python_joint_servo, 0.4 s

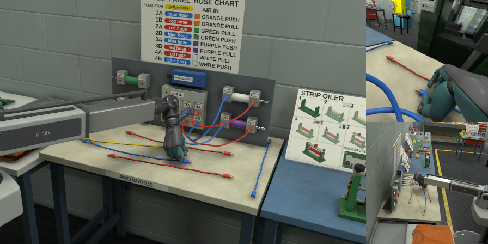R joints 16 86 268 -37 -103 151, 703 -327 18, 18 -37 -91, -94 -33 -5, 5, tips 17 30 104, 18 65 105, 6 36 86, -8 32 78, -18 32 70. Torso joints 574. Base. Camera -456 -975 719, 80 46 -38, 51 -86 4
arm.servo_j([0.276, 1.498, 0.268, -0.651, -1.789, 2.630])
arm.gripper.move(0.005)
arm.move_thumb(0.017, 0.030, 0.104)
arm.move_index(0.018, 0.065, 0.105)
arm.move_middle(0.006, 0.036, 0.086)
arm.move_ring(-0.008, 0.032, 0.078)
arm.move_little(-0.018, 0.032, 0.070)
torso.move(0.574)
base.move(0.000, 0.000, 0.000)

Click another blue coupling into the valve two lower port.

arm.servo_j([0.279, 1.470, 0.273, -0.632, -1.781, 2.671])
arm.move_thumb(0.017, 0.029, 0.104)
arm.move_index(0.018, 0.066, 0.104)
arm.move_ring(-0.008, 0.031, 0.077)
arm.move_little(-0.018, 0.033, 0.070)
